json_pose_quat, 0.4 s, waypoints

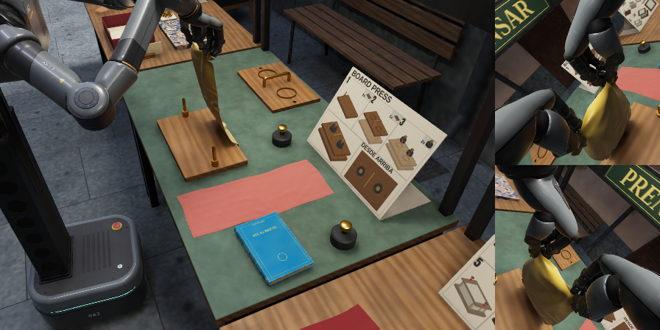R 582 -168 373, -2 -1 -100, 86 51 -2, 0, tips 16 46 120, 24 58 124, 6 58 123, -13 54 121. L 568 -58 356, -2 1 -100, -96 27 2, 0, tips 16 -38 124, 24 -51 125, 6 -51 125, -13 -48 121. Base. Camera 377 -1291 899, 21 73 -65, 96 -29 -1
{"right": {"position": [0.582, -0.168, 0.373], "rotation": [0.004, -0.497, -0.868, 0.010], "gripper": 0.000, "thumb": [0.016, 0.046, 0.120], "index": [0.024, 0.058, 0.124], "middle": [0.006, 0.058, 0.123], "ring": [-0.013, 0.054, 0.121]}, "left": {"position": [0.568, -0.058, 0.356], "rotation": [0.007, 0.604, -0.797, -0.010], "gripper": 0.000, "thumb": [0.016, -0.038, 0.124], "index": [0.024, -0.051, 0.125], "middle": [0.006, -0.051, 0.125], "ring": [-0.013, -0.048, 0.121]}, "base": [0.000, 0.000, 0.000]}

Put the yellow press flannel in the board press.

{"right": {"position": [0.576, -0.168, 0.374], "rotation": [0.005, -0.497, -0.868, 0.010], "thumb": [0.021, 0.071, 0.107], "index": [0.023, 0.039, 0.116], "middle": [0.006, 0.049, 0.119]}, "left": {"position": [0.561, -0.059, 0.356], "rotation": [0.008, 0.604, -0.797, -0.011], "thumb": [0.023, -0.076, 0.104], "index": [0.022, -0.027, 0.113], "middle": [0.006, -0.039, 0.118], "ring": [-0.012, -0.048, 0.120]}, "base": [0.000, 0.000, -0.001]}
